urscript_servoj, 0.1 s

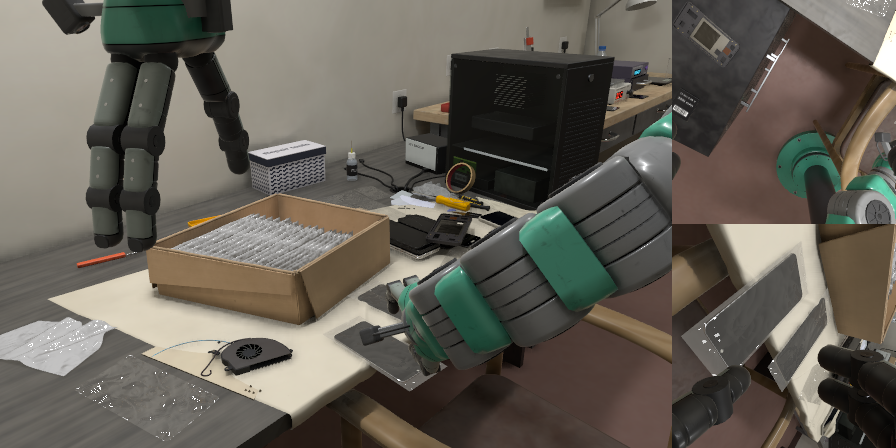R joints -21 21 -31 9 -24 31 106, 575 232 107, 63 -51 -59, 57 -21 79, 42, tips 0 -30 145, 12 29 146, -12 29 146. L joints 21 11 8 9 -14 37 83, 531 555 401, 0 0 -100, 46 -89 0, 126, tips 0 75 145, 12 -74 147, -12 -74 147. Camera 201 745 520, 65 -66 -38, -72 -69 -3
servoj([-0.3579, 0.3664, -0.5399, 0.1535, -0.4271, 0.5417, 1.8468]) # right
rq_move(171) # right
set_thumb([0.000, -0.030, 0.145]) # right
set_index([0.012, 0.029, 0.146]) # right
set_middle([-0.012, 0.029, 0.146]) # right
servoj([0.3641, 0.1852, 0.1373, 0.1597, -0.2499, 0.6410, 1.4466]) # left
rq_move(0) # left
set_thumb([0.000, 0.075, 0.145]) # left
set_index([0.012, -0.074, 0.147]) # left
set_middle([-0.012, -0.074, 0.147]) # left

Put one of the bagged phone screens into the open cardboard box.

servoj([-0.4596, 0.4252, -0.4636, 0.1300, -0.5982, 0.5811, 1.9927]) # right
rq_move(170) # right
set_index([0.012, 0.029, 0.147]) # right
set_middle([-0.012, 0.029, 0.147]) # right
servoj([0.3638, 0.1858, 0.1376, 0.1586, -0.2493, 0.6422, 1.4457]) # left
